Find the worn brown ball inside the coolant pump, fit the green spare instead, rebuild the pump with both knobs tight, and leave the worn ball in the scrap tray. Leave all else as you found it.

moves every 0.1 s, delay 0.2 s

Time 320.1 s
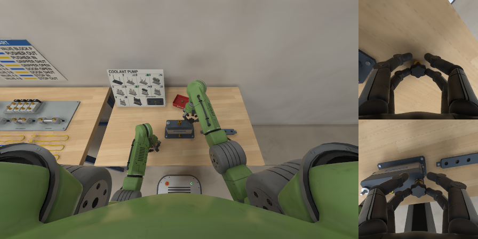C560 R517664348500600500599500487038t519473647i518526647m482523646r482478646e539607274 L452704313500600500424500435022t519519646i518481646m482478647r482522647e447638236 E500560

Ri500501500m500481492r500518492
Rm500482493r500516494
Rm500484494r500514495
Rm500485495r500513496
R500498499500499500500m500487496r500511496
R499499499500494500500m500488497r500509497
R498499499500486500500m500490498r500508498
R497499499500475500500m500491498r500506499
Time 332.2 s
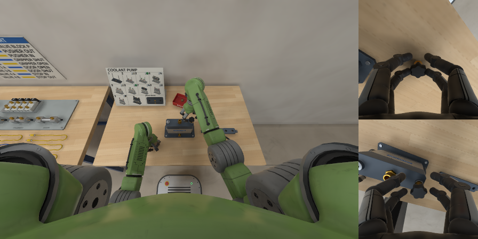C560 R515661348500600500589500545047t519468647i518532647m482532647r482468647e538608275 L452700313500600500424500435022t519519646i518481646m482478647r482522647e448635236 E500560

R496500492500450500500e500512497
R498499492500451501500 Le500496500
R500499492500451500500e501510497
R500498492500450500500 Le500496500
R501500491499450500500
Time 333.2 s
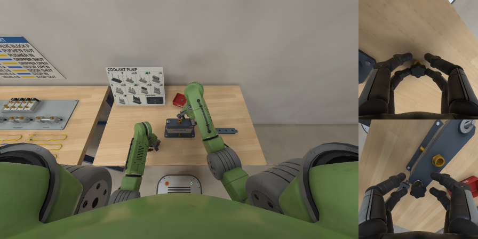C560 R513660340499600500432499573047t519468647i518532647m482532647r482468647e538617270 L452699313500600500424500435022t519519646i518481646m482478647r482522647e448633236 E500560

R507500497500451500500
R508500498500450500500e502499498
R508500500500450500500e502497499
R508499501500450500500 Le500502500
R508499502500450500500e501501502
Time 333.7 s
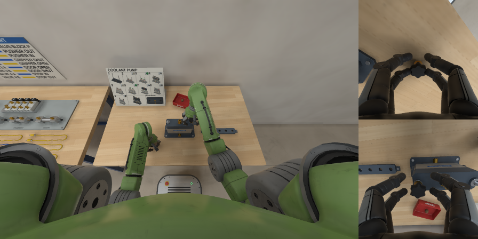C560 R517661339499600500400499490047t519468647i518532647m482532647r482468647e539620269 L452701313500600500424500435022t519519646i518481646m482478647r482522647e448634236 E500560

R507499504501450500500e501497502
R505499505501450500500
R504500505500450499500e499501505
R502499506500450499500 Le500504499
R501500506500451500500e499500506
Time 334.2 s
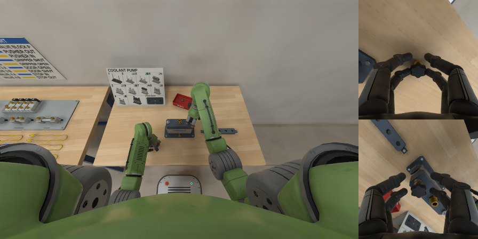C560 R521661341500600499448499415047t519468647i518532647m482532647r482468647e540620270 L452701313500600500424500435022t519519646i518481646m482478647r482522647e448634236 E500560

R501500506501456500500
R500498506501462500500e499497504
R499500503500471500500 Le500504500
R499499501500480500500
R499499500501490500500
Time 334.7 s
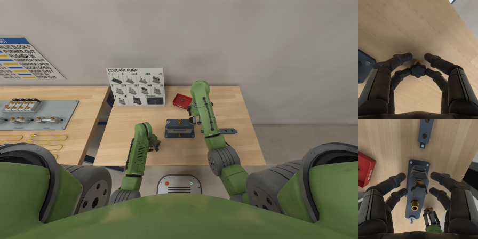C560 R521662345501600499525499403047t519468647i518532647m482532647r482468647e539620273 L452701313500600500424500435022t519519646i518481646m482478647r482522647e448634236 E500560

R500498500501497500500t500503500i500497500m500496500r500503500
Rt500508500i500491500m500491500r500509500
Rt500512500i500488500m500488500r500512500
Rt500504499i500494498m500493498r500506498
Rt500510496i500484494m500482493r500516494
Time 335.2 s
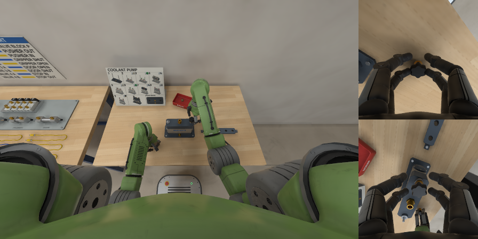C560 R521660346501600500538500407037t519474647i518527647m482527647r482473647e539620274 L452700313500600500424500435022t519519646i518481646m482478647r482522647e448634236 E500560

Rt500518492i500473488m500469486r500528487
Rt500523490i500468484m500462481r500536482
Rt500515493i500479489
Rt500507496i500490495m500465483r500532484
Rt500505498i500494498m500468486r500529487
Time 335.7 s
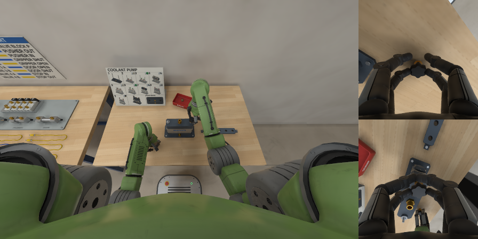C560 R521661345501600500538500407000t518492641i518502638m482524646r482479645e539620274 L452700313500600500424500435022t519519646i518481646m482478647r482522647e448634236 E500560

Rt500503499i500496499m500471488r500526489
Rt500501499i500498499m500473489r500524490
Rt500501499i500499499m500474490r500522491
Rt500500499i500500499m500476491r500521492
Rt500501500i500501500r500520492
Ri500499500m500475490r500522491
R500499499500504501500t500504498i500495498m500472488r500525489
R501499498500509501500t500503498i500495498e501493498
R501499497500515500500t500502499i500497499m500473489r500523490 Le500500500
R501499496500521500500t500501500i500499500m500474490r500523491
R501499495500527500500m500474490r500522491
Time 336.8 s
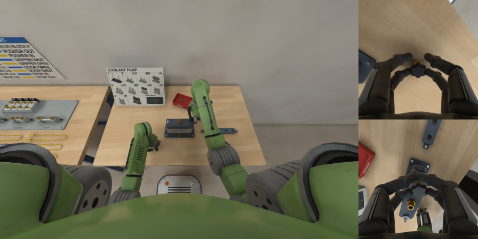C560 R521661345500600500532500405000t518491641i518503639m482524646r482478645e539620274 L452701313500600500424500435022t519519646i518481646m482478647r482522647e447634236 E500560

R501499494500531500500m500475490
R500499494500533500500t500501500i500499500m500476491r500521492
R499498494500533500500i500500499r500521492
R499498494500533500500t500500499i500501500m500477492r500520493
R499498494500534500500t500500499m500478492r500519493
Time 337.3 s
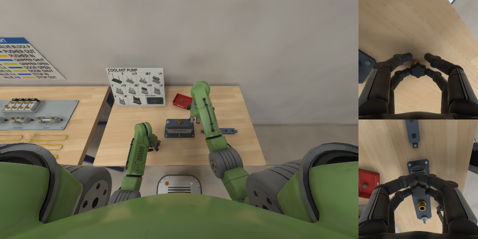C560 R521661343501600500483500401000t518490642i518503639m482524646r482478645e540617271 L452701313500600500424500435022t519519646i518481646m482478647r482522647e448635236 E500560

R497498494500534500500t500499500i500501501
R496498494500534500500t500502499i500498499m500475490r500522491
R496499494501534501500t500504498i500494497m500472488r500526489
R496499495501534501500e500499497
R495499496500534500500t500503499i500496498r500526489
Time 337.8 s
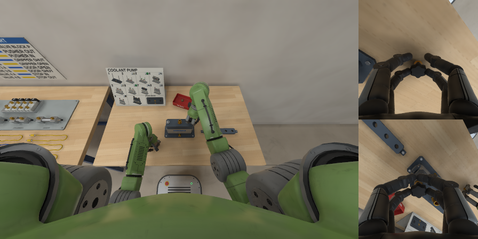C560 R520661340501600499428500430000t518489641i518505640m482523646r482477646e540613268 L452701313500600500424500435022t519519646i518481646m482478647r482522647e448635236 E500560

R495498496500533500500i500497499m500474489e499500501
R495498496500533501500t500502499r500525490
R495499497500534501500t500502499i500498499e499500500
R495499498500534500500t500501499i500498499m500475490r500524490e498502502 Le500497500
R495498498500534500500t500501500i500499500m500476491r500523491
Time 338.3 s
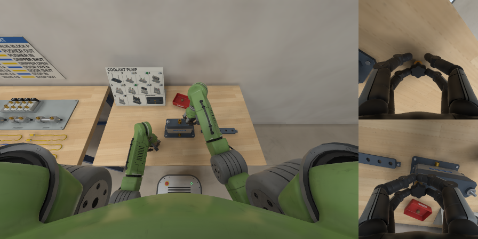C560 R517660339500600500401500485000t518491641i518503639m482523646r482477646e540612266 L452699313500600500424500435022t519519646i518481646m482478647r482522647e447634236 E500560

R494499499500534500500e498500503
R494499500500534500500i500498499m500475490r500524491
R495498501500533501500i500498499m500476490r500523491
R496498501500533501500t500501500i500499500m500477491r500522492
R496498502501534500500t500499500i500501500m500478492r500521492
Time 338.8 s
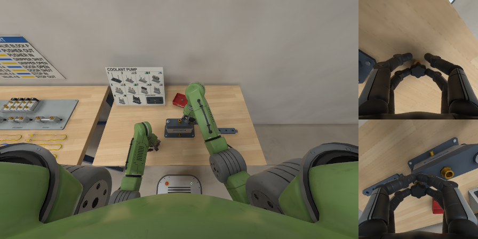C560 R515660339500600500412500547000t518490642i518504640m482523646r482477646e539611268 L452699313500600500424500435022t519519646i518481646m482478647r482522647e447634236 E500560

R496498503501534500500m500479492r500520492
R496498503500534500500i500501500r500519493
R497498504500534500500r500520492
R497498504501534500500t500503499i500497499m500475490r500523491
R498499504501534500500t500504499i500495498m500474489r500525490
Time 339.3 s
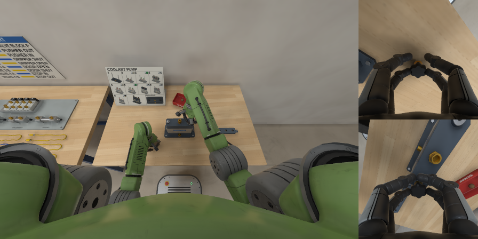C560 R513660341500600499456500590000t518489642i518505640m482523646r482477646e538607270 L452699313500600500424500435022t519519646i518481646m482478647r482522647e447634236 E500560

R499499504501533500500m500473489
R500498505500534500500t500502499i500497499m500475490r500524490
R501499505500534500500t500500499i500499500m500477491r500522492
R501499504501534500500t500499500i500501500m500478492r500521492
R502499504501534500500i500502500m500480492r500520492
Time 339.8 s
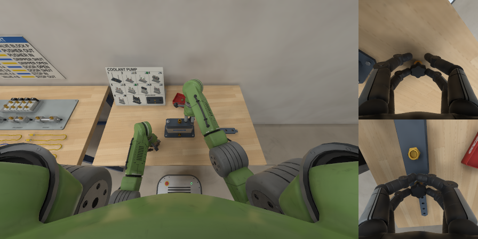C560 R512660344500600500517500599000t518491642i518503639m482523646r482477646e537603272 L452699313500600500424500435022t519519646i518481646m482478647r482522647e447634236 E500560

R503499504500534500500i500501500m500478492r500521492
R503499503500533500500t500502499i500498499m500476490r500523491
R503499503501533500500t500503499i500496498m500475490r500525490
R504499502501534500500i500496498m500474489
R504499502500534500500m500475490
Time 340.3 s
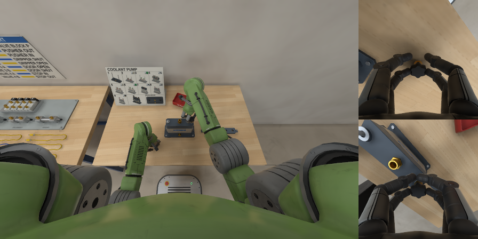C560 R514660347500600500571500570000t518490641i518505640m482523646r482477646e538601274 L452699313500600500424500435022t519519646i518481646m482478647r482522647e447634236 E500560

R504499501500533500500t500501499i500498499m500476490r500523490
R504499501500532500500t500501500i500499500m500477491r500523491
R504499500500529500500t499500500r500522492
R503499500500524500500t500501500
R502499500500518499500t500500499i500499500m500477491
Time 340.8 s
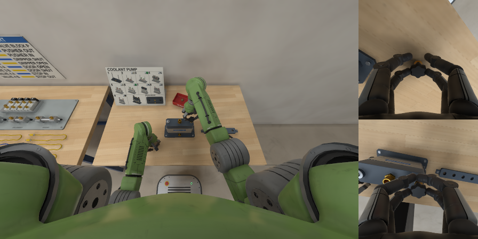C560 R516660348500600500599500516000t518490641i518504639m482523646r482477646e538601274 L452699313500600500424500435022t519519646i518481646m482478647r482522647e447634236 E500560

R502499499500512499500t501500500i500500499m500478492r500521492
R501499500500506500500i500501500
Rt500501500i500499500m500477491r500522492
Rt500502499i500497499m500475490r500524491
hold
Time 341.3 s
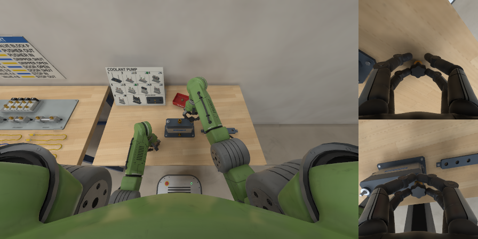C560 R518660348500600500599500486000t519490642i518504639m482523646r482477646e539601274 L452699313500600500424500435022t519519646i518481646m482478647r482522647e448634237 E500560

Ri500498499m500476490r500523491
Rt500496502i500505502m500483494r500516495
Rt500486504i500518506m500498499r500502499
Rt500479505i500527507m500508501r500492501
Ri500523505m500509500r500490501
R500500499m500509500r500490501
Rm500504500r500496500
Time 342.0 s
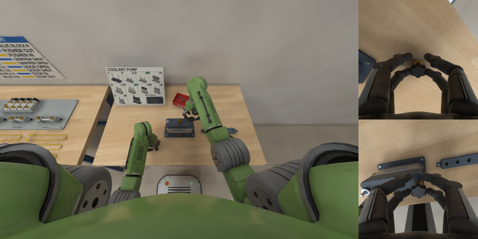C560 R518660349500600500599500486025t519477645i518519645m482526646r482476646e539601275 L452699313500600500424500435022t519519646i518481646m482478647r482522647e448634237 E500560

Rm500501500
Rm500499500
hold
R500499499500499500500
R499499499500493500500
R498500499501486500500
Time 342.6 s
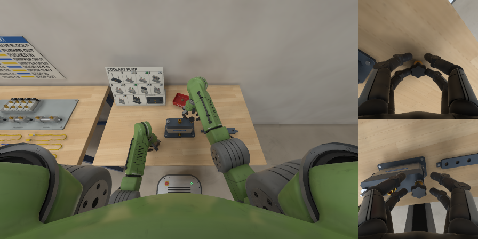C560 R517660348500600500599500486047t519469647i518532647m482532646r482468646e539601274 L452699313500600500424500435022t519519646i518481646m482478647r482522647e448634236 E500560

R496500499501476500500
R495500498500466500500
R494499497500458500500
R494499496500453500500
R494499495500451500500
